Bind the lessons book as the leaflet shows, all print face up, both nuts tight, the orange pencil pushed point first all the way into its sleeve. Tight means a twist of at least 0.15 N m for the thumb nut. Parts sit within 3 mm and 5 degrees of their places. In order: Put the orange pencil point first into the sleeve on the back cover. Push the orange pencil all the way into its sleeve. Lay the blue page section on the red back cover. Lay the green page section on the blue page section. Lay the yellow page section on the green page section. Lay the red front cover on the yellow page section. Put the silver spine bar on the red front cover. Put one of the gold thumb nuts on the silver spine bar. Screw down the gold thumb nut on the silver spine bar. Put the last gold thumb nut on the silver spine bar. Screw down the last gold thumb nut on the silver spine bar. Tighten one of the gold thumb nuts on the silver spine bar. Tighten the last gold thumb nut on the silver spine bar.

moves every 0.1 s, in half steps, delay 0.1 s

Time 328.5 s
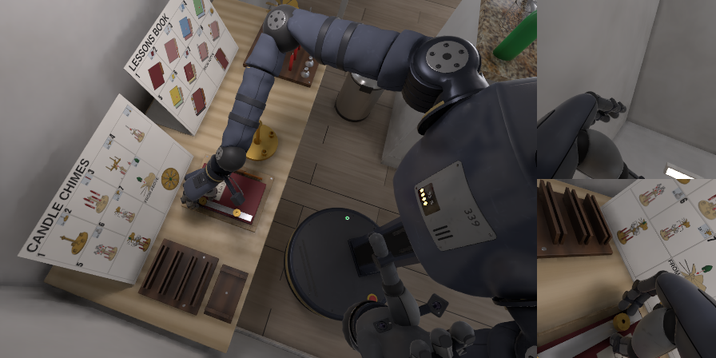C568 R464713314499600500407500463031t515524624i523570625m506570625r490540566l479539560e516622386 L537571252470430565489570570096t515512623i521394624m504394625r487393622l472396602e591683218

Rt500508500i500491500m500491500
R500500500t500506499i500498500m500497499r500500499
Rt501512496i499497498m500498498r500500497l500501498
Rt502519493i499493497m500495497l501500497
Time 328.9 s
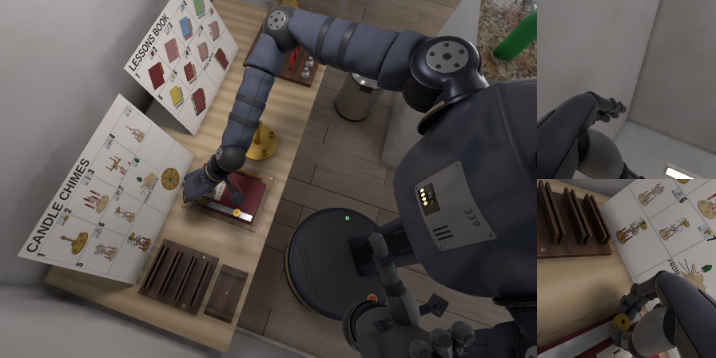C568 R464713314499600500407499464017t515531625i524563626m506563625r490540566l479539559e516622386 L537571252470430565489570570096t515512623i521394624m504394625r487393622l472396602e591683218

Ri499492497m499493497r500500497l501500497
R499498498t502518494i499490497m499492497r500500497l501500498
Rr500500497l500500498
Rr500500497l500500498
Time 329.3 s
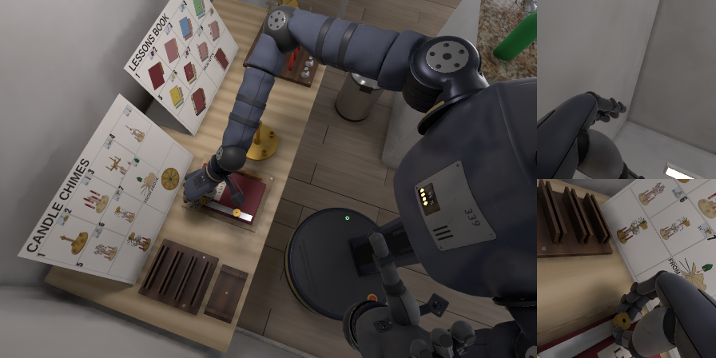C568 R464713314500600500407500464014t515533624i524563625m506562624r490540562l479539556e516622386 L537571252470430565489570570096t515512623i521394624m504394625r487393622l472396602e591683218

Rr500500497l500500498
Rt503518494l500501498
Rr500501497l500501498
R499498498500508500500
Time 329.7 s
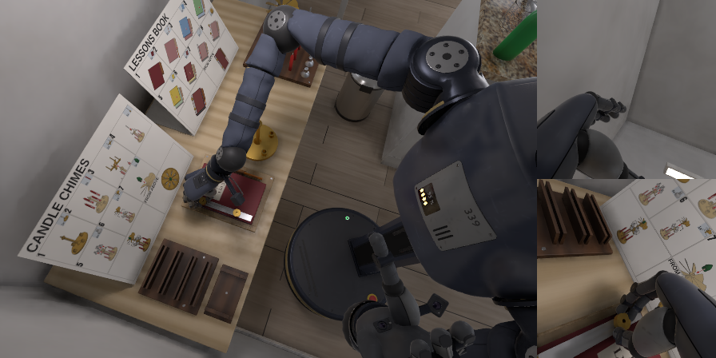C568 R464713314500600500407500464014t515533624i524562625m506561624r490540558l479540553e516622386 L537571252470430565489570570096t515512623i521394624m504394625r487393622l472396602e591683218

R499498498500546500500
R497500500500588500500m500494498r499501499l500501499e487536462
R497500500500610500500
R497500500500614500500
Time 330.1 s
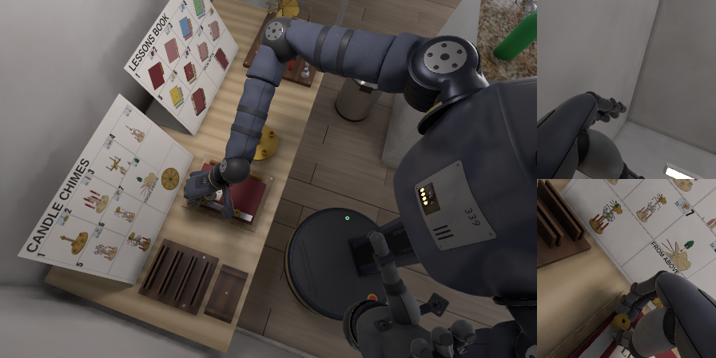C568 R464713314500600499401500516014t514532624i524562625m506561624r490542557l478541552e514629379 L537571252470430565489570570096t515512623i521394624m504394625r487393622l472396602e591683218

R497500500500614500500r500502499l500501499e477542418
R498500501502614499500
R498500501502614499500
R498500501503614500500e491532413
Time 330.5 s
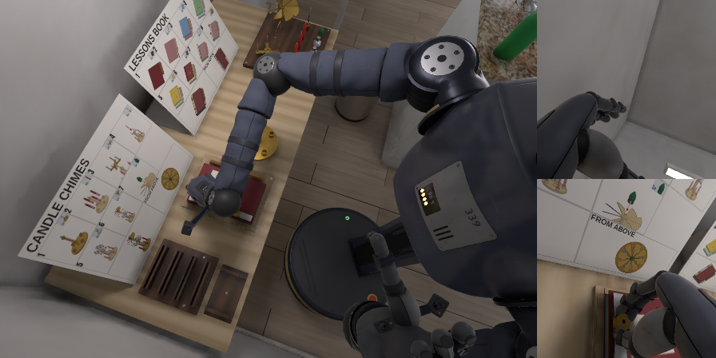C568 R464713314500600499445501584014t514532624i524562625m506561624r490543556l478542551e511638362 L537571252470430565489570570096t515512623i521394624m504394625r487393622l472396602e591683218

R498498501503614500500
R498498501502614499500
R500498503500614500500
R501498502500606500500t504514495i498494498m500496498e495502432
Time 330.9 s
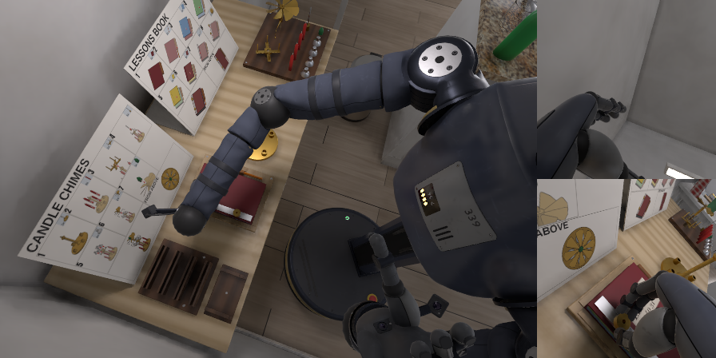C568 R464713314499600499525501597014t513533624i524562625m506561624r490543556l478542551e510643344 L537571252470430565489570570096t515512623i521394624m504394625r487393622l472396602e591683218

R503498500502566499500t502505499i499498500m500498500
R501498502502516499500t500499500i500501500m500501500
R501498502500458500500t501498500i501502500m500502500
R500498503500412500500t501497500i500503500m500503500
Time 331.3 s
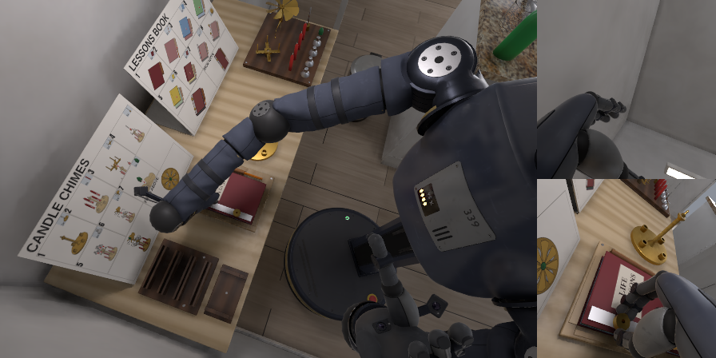C568 R464713314500600500540500592017t513531624i524564625m506563625r490543556l478542551e510642341 L537571252470430565489570570096t515512623i521394624m504394625r487393622l472396602e591683218

R501500502500392500500t501496500i500504500m500504500e500488574
R501502502500388500500t501493500i500504500m500505500r500498504l500498504
R501502502500388500500t501495500i500504500r500499503l500499503
R500498500500390500500m501503500r500498507l501498506e505468583
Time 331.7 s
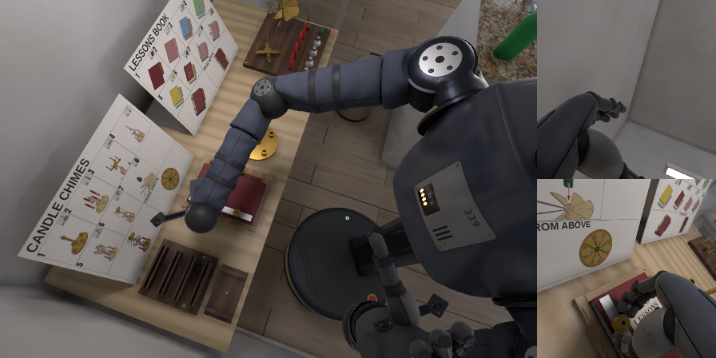C568 R464713315500600500460500592029t514524624i524568625m506568625r490542559l478541553e510639358 L537571252470430565489570570096t515512623i521394624m504394625r487393622l472396602e591683218

R502498499500390500500r500499504l501500503
R502500499500390500500r500500504l500500503e515460583
R502502499499390498500r500500502l500500502
R500500500499388498500r500500502e522454578
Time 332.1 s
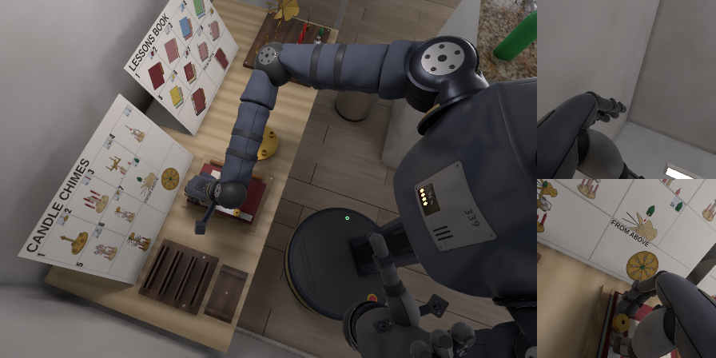C568 R464713314500600501406500533031t514524624i524570625m507570625r490541564l478540557e513631375 L537571252470430565489570570096t515512623i521394624m504394625r487393622l472396602e591683218

R500500500498388501500
R500500500498396501500r500500502l500500501
R498498501498436501500r500499501
R496498501497478500500r500499501
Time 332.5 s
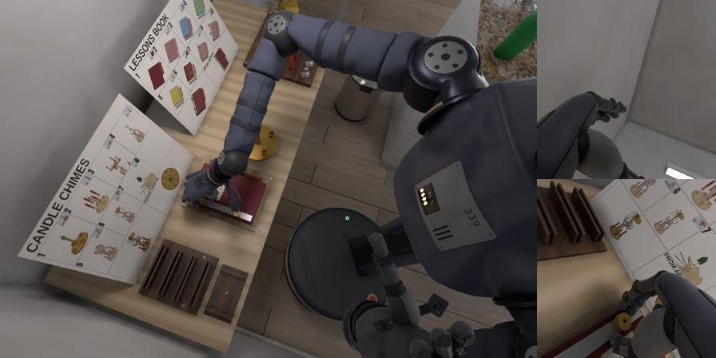C568 R464713314499600501406500465031t515524624i524570625m507570625r490541566l478540559e517623386 L537571252470430565489570570096t515512623i521394624m504394625r487393622l472396602e591683218

Rl501499501
Rt500504500i500496500m500497500
Rt500511500i500489500m500489500
Rt501504500i500499500m500499500
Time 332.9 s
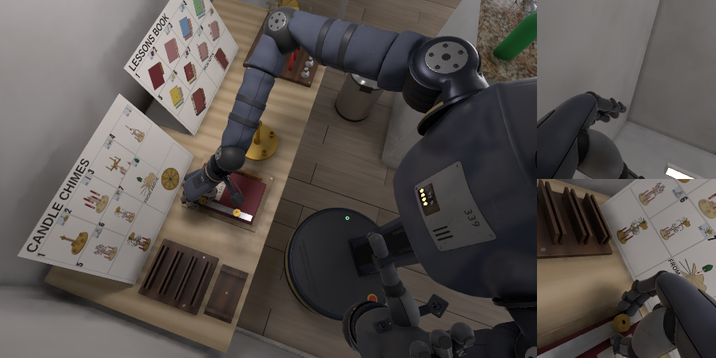C568 R464713314500600500407500464023t515528624i524565625m507566625r490540566l479539560e517623386 L537571252470430565489570570096t515512623i521394624m504394625r487393622l472396602e591683218

R500500500500500500500t500501500i500498500m500499500
Rt500501500i500499500m500499500
Rt501509498i499493499m499494499r500500499l500500499
Rt502516495i499491497m499491497r500500497l500500497
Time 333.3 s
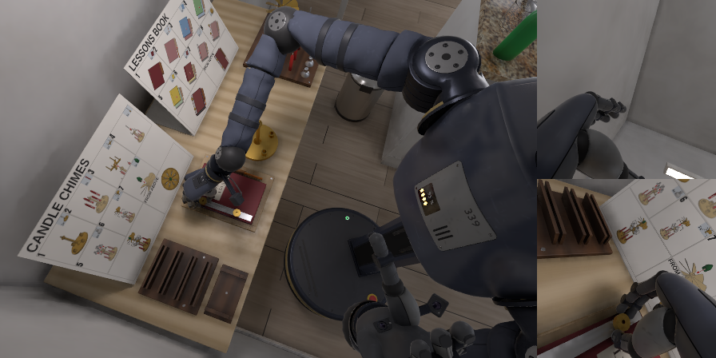C568 R464713314500600500407500464017t515530624i524562625m506563625r490540566l479539560e517623386 L537571252470430565489570570096t515512623i521394624m504394625r487393622l472396602e591683218

Rt502520494i498490497m499491497l501500497
Rr500500497
Rt502518494r500500497l501501497e496492498
Ri499490497
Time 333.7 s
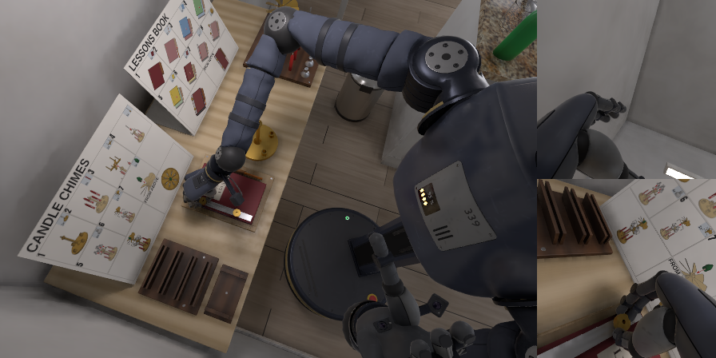C568 R464713314500600500407500464014t514532624i523561625m506561625r490540562l479539556e516623386 L537571252470430565489570570096t515512623i521394624m504394625r487393622l472396602e591683218

R499498498r500500497l500500498
Rr500500497l500500498
hold
hold
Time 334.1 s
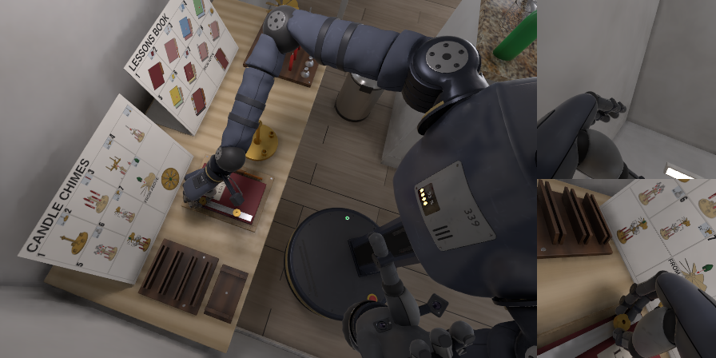C568 R464713314500600500407500464014t514532624i524561625m506560625r491540559l479540553e516622386 L537571252470430565489570570096t515512623i521394624m504394625r487393622l472396602e591683218

Rr500501498l500501498
R500498500500506500500
R499498498500532500500
R499498498500558500500t503518494r499501499l500501499
R499498498500572500500e489528468
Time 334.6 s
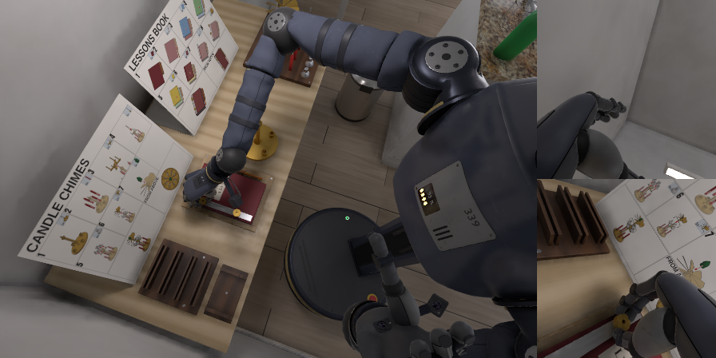C568 R464713314500600500402500479014t513531624i524560625m506561625r491541557l479541551e516626384 L537571252470430565489570570096t515512623i521394624m504394625r487393622l472396602e591683218

R499498498500576500500
R500498500501576502500t506519494r500502499
R500498500501576502500e483528446
R500498500502576499500t508519494m500491496
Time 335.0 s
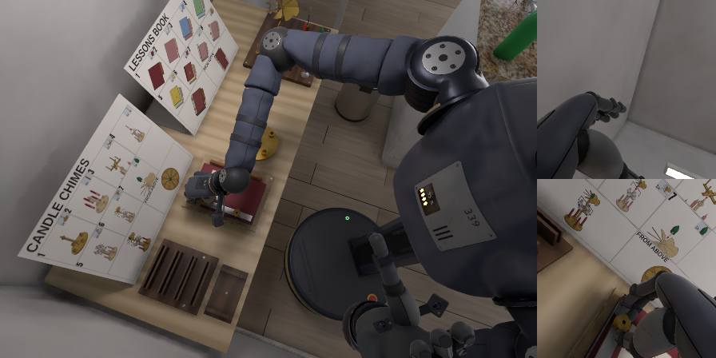C568 R464713314500600499405500533014t511532624i524559625m506562625r490542556l478542551e513632374 L537571252470430565489570570096t515512623i521394624m504394625r487393622l472396602e591683218

R500498500502572499500
R500500500502554499500
R501500502500536500500i498494498m500489495
R501498502500528500500
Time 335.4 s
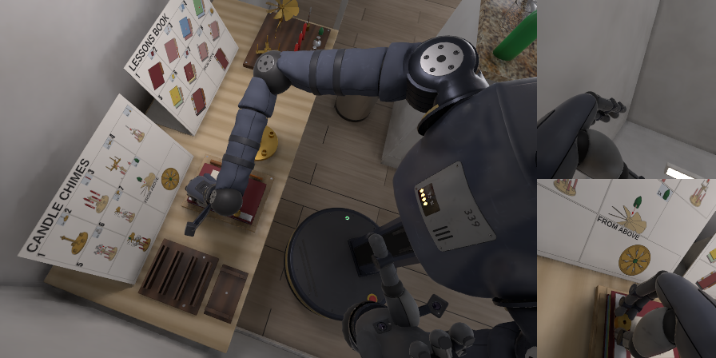C568 R464713314500600500429500571012t513533624i524558625m506563625r490543556l478542551e511636365 L537571252470430565489570570096t515512623i521394624m504394625r487393622l472396602e591683218

R501500502500526500500e494504477
R501500502502524499500
R500500500500500500500
Rt508517494
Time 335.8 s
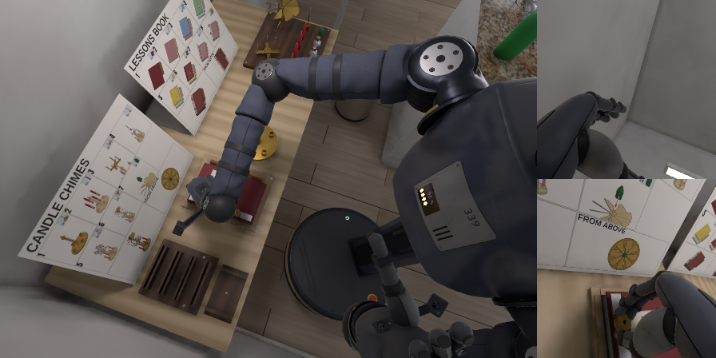C568 R464713314500600500442500581012t512533624i524558625m506563625r490543556l478542551e511637363 L537571252470430565489570570096t515512623i521394624m504394625r487393622l472396602e591683218

hold
hold
hold
R500500500500502500500
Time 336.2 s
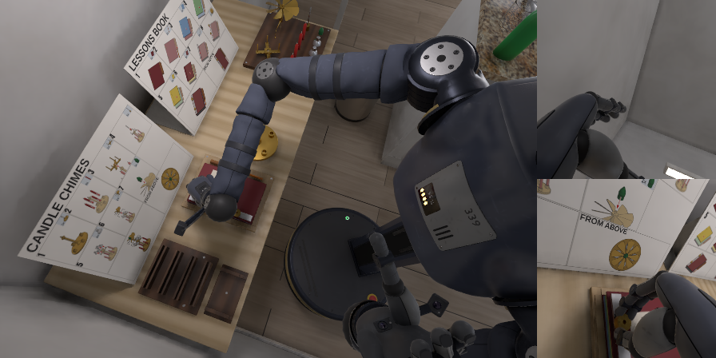C568 R464713314500600499438500579013t513533624i524559625m506562625r490543556l478542551e511637363 L537571252470430565489570570096t515512623i521394624m504394625r487393622l472396602e591683218

R500498500500514500500t508522492i497491497m499487494
R503500500500524500500i497491496m499486493
R503500500500520500500t509523491
Ri498490496
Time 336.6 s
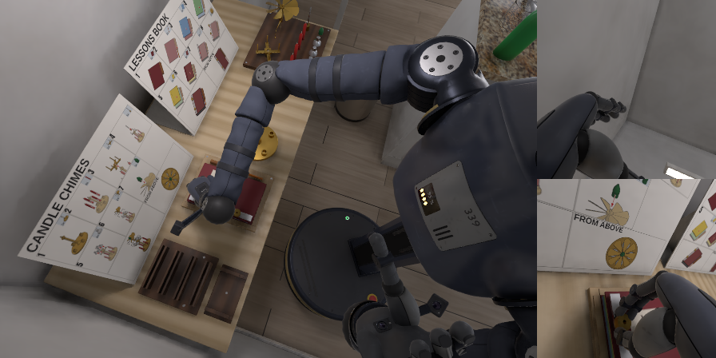C568 R464713314499600499447500585012t514533624i524559625m505562625r490543556l478542551e511638361 L537571252470430565489570570096t515512623i521394624m504394625r487393622l472396602e591683218

hold
hold
hold
hold
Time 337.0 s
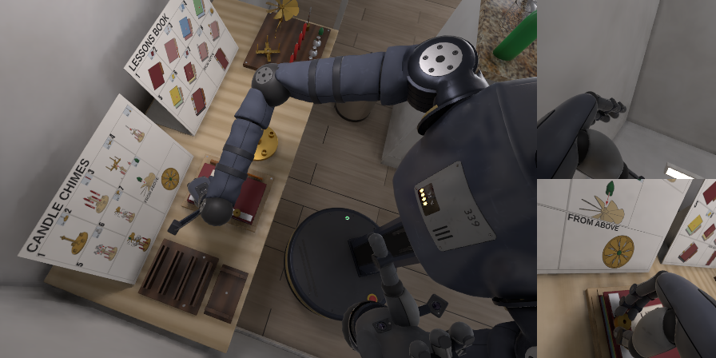C568 R464713314500600499448500585012t514533624i524559625m505562625r490543556l478542551e511638361 L537571252470430565489570570096t515512623i521394624m504394625r487393622l472396602e591683218

R500500500500514500500
R500500500500526500500
R503500500500520500500
hold
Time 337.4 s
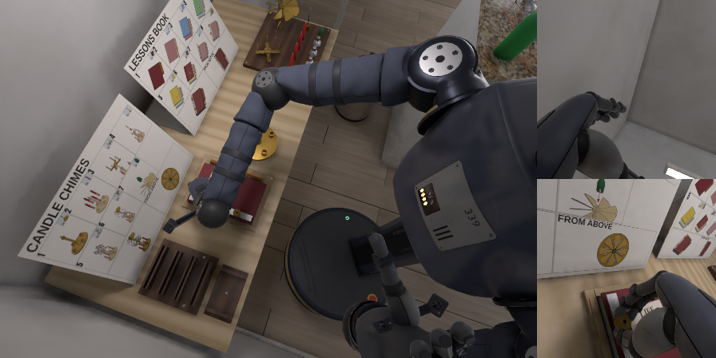C568 R464713314499600500458500591012t516533624i524560625m505561624r490543556l478542551e511640358 L537571252470430565489570570096t515512623i521394624m504394625r487393622l472396602e591683218

Rt505522492i497489496
R500500500
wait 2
R500500500500516500500
R500500500500526500500t504521492
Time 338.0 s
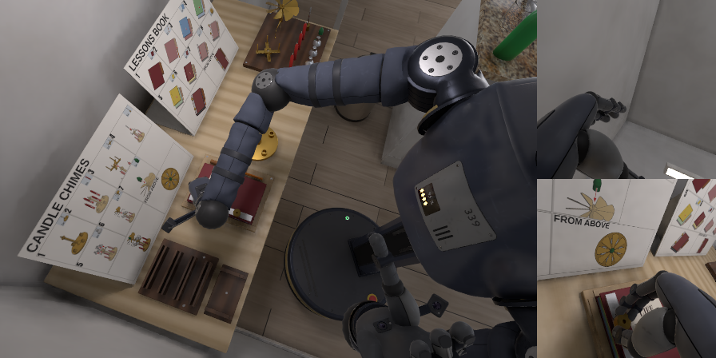C568 R464713314499600499460500591012t516533624i524560625m505561624r490543556l478542551e511640357 L537571252470430565489570570096t515512623i521394624m504394625r487393622l472396602e591683218

R502500499500520500500
hold
hold
hold
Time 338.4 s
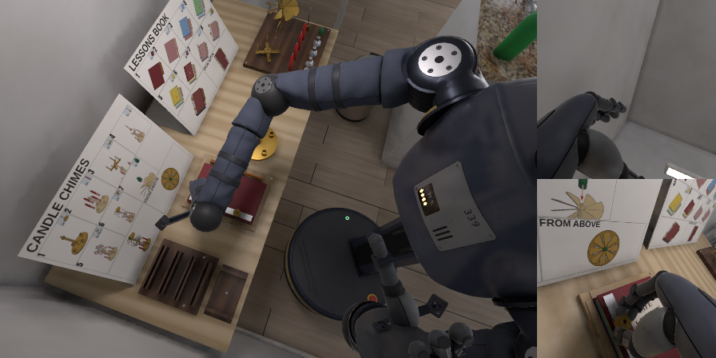C568 R464713314499600499470500596012t514533624i524559625m505562625r490543556l478542551e511641355 L537571252470430565489570570096t515512623i521394624m504394625r487393622l472396602e591683218

hold
hold
R503500500500514497500
R503500500499526498500
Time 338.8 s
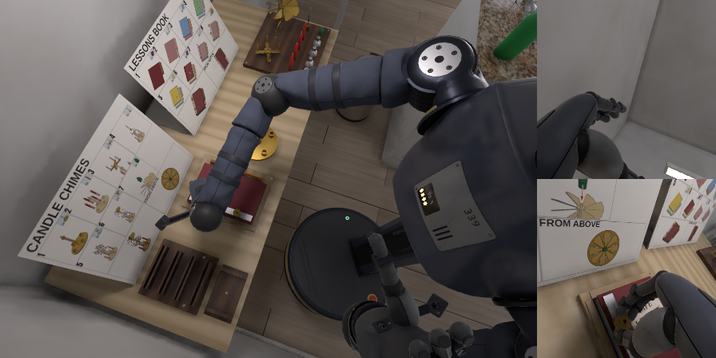C568 R464713314500600499474501596012t514533624i524559625m505562625r490543556l478542551e511641355 L537571252470430565489570570096t515512623i521394624m504394625r487393622l472396602e591683218

R503500500500520500500
hold
Rt509522492
hold
hold
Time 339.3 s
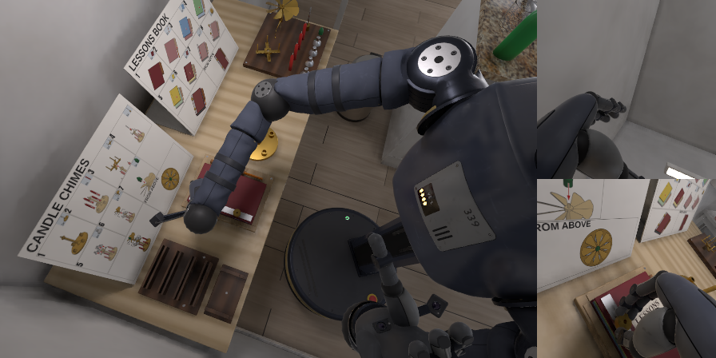C568 R463713314500600499481501598012t512533624i524559625m505563625r490543556l478542551e511642353 L537571252470430565489570570096t515512623i521394624m504394625r487393622l472396602e591683218

R502498499500500500500
hold
Rt510522492m500485493
hold
R500500500500500500500
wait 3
Rt510521492m500486494
R503498500500502500500t505510497i499495498m500493497
R503498500500504500500t499500500i500501500m499500500
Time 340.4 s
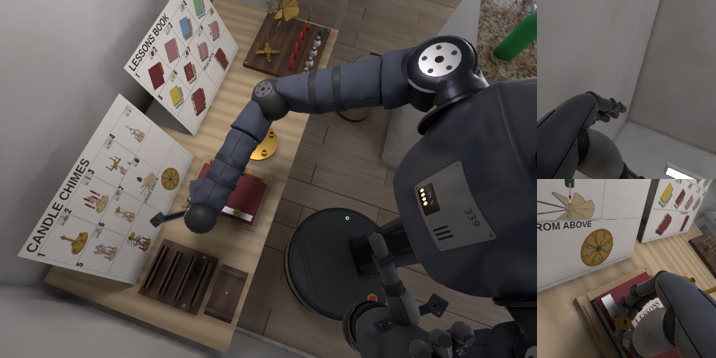C568 R463713314499600499481501598012t513533624i524559625m506563625r490543556l478542551e511642353 L537571252470430565489570570096t515512623i521394624m504394625r487393622l472396602e591683218

R503500500t500499500i500502500m500501500
R503500500502496499500t501497500i500503500m500503500
R501500502500460500500t501496500i500503500m500503500
R500498500500430500500t501491500i500509500m500509500r500498502l500499502
